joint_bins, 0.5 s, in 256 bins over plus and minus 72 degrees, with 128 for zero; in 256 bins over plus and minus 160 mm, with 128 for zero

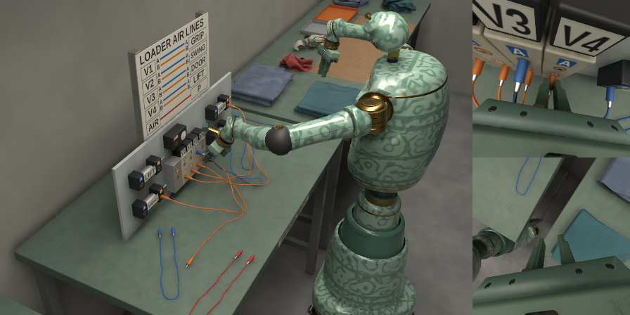R joints 66 77 -49 123 128 -112 35, 397 -336 225, 15 15 -98, 71 -71 0, 26. L joints 87 47 -103 84 72 -53 67, 634 307 80, 56 -1 -83, 0 -100 1, 10. Torso joints 359. Base. Camera -199 1751 1234, 36 -74 -57, -89 -45 1

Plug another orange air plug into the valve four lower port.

128 129 128 129 128 129 128 59 128 131 128 134 125 126 132 15 128 128 128 128
